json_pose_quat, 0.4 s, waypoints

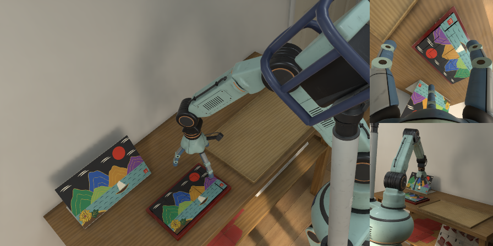R 441 244 131, 0 0 -100, -34 94 0, 142, tips 0 -83 147, 71 41 147, -71 41 146. Base. Camera -226 748 1221, 56 -40 -73, -69 -71 -13
{"arm": {"position": [0.441, 0.244, 0.131], "rotation": [0.002, -0.174, 0.985, -0.001], "gripper": 0.142, "thumb": [0.000, -0.083, 0.147], "index": [0.071, 0.041, 0.147], "middle": [-0.071, 0.041, 0.146]}, "base": [0.000, 0.000, 0.000]}

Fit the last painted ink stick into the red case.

{"arm": {"position": [0.435, 0.304, 0.163], "rotation": [0.002, -0.325, 0.946, -0.003], "thumb": [0.000, -0.082, 0.147], "index": [0.072, 0.041, 0.146]}}
